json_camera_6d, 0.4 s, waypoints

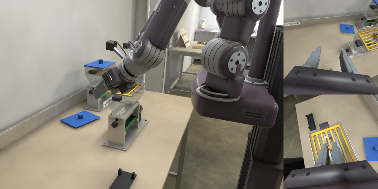R -65 -50 1049, -34 90 -28, -88 -21 43, 15. L -114 -9 771, -59 43 69, 68 -20 71, 56. Base. Camera 570, 6 -94 -34
{"right": {"position": [-0.065, -0.050, 1.049], "rotation": [-0.326, -0.390, -0.861, -0.881, -0.205, 0.427], "gripper": 0.015}, "left": {"position": [-0.114, -0.009, 0.771], "rotation": [-0.441, -0.880, 0.175, 0.679, -0.200, 0.707], "gripper": 0.056}, "base": [0.000, 0.000, 0.000]}

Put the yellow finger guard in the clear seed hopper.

{"right": {"position": [-0.065, -0.040, 1.055], "rotation": [-0.316, -0.420, -0.851, -0.881, -0.203, 0.427], "gripper": 0.000}, "left": {"position": [-0.113, -0.010, 0.771], "rotation": [-0.451, -0.875, 0.178, 0.676, -0.204, 0.708], "gripper": 0.056}, "base": [0.000, 0.000, 0.000]}
